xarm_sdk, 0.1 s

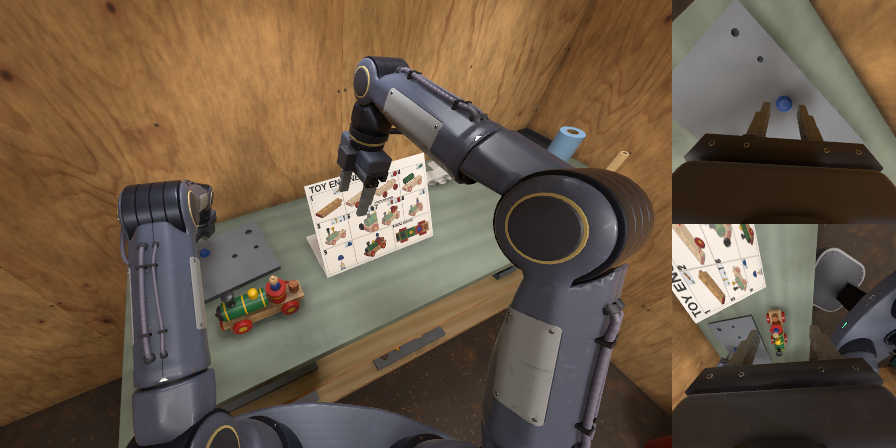R 497 12 389, -8 15 -99, -87 -49 0, 72. L 591 490 85, 7 33 -94, 98 -22 0, 39. Base. Camera 55 9 770, 69 6 -72, 9 -100 0
right.set_servo_cartesian([496.5, 12.1, 389.0, -179.8, 9.8, -60.5])
right.set_gripper_position(558)
left.set_servo_cartesian([590.8, 490.0, 84.6, -179.7, -19.5, 77.2])
left.set_gripper_position(298)
base.move(0.0, 0.0, 0.0)

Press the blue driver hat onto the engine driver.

right.set_servo_cartesian([496.3, 11.8, 389.2, -179.8, 9.8, -60.5])
left.set_servo_cartesian([593.5, 494.1, 72.3, -180.0, -19.9, 76.4])
base.move(0.1, 0.0, 0.0)
